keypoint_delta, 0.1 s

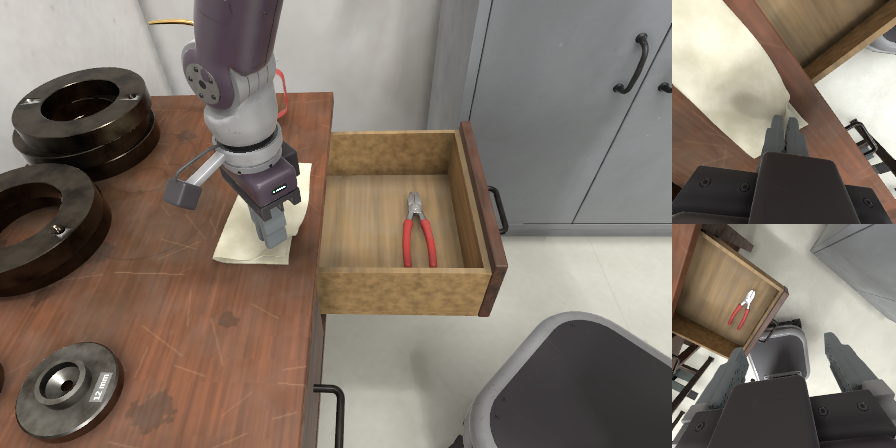R 212 215 644, 0 100 0, 74 0 67, 94. L -104 415 369, 1 100 0, 61 -1 -79, 7. Camera 1046, -4 74 67, 100 6 0

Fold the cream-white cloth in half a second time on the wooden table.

R501500500499499500499500500 L498481508511500499491500502
